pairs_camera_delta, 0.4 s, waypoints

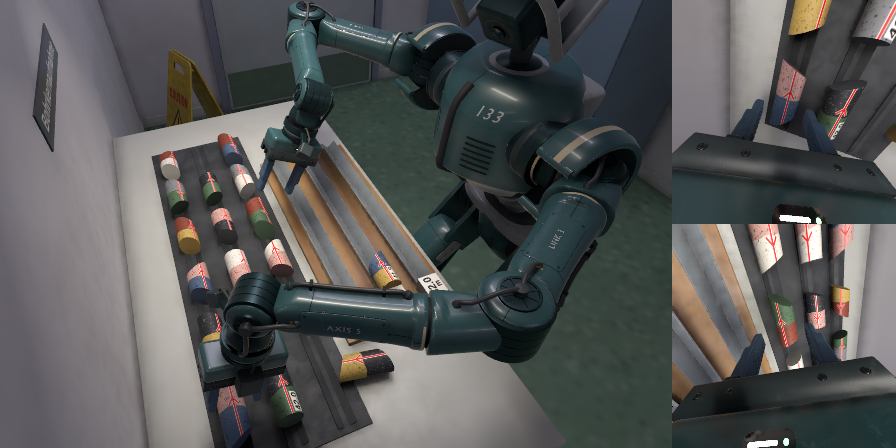R -129 -81 978, -41 77 49, -82 -8 -57, 56. L -149 254 674, -25 76 60, 89 -7 45, 56. Base. Camera 732, -1 -72 -70

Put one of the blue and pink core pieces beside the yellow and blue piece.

R: position x=-30 y=-20 z=+19 rotation rx=-0.2 ry=-1.1 rz=+1.1 | L: position x=+0 y=+0 z=+0 | base forward=+0 left=+0 turn_left=+0.0
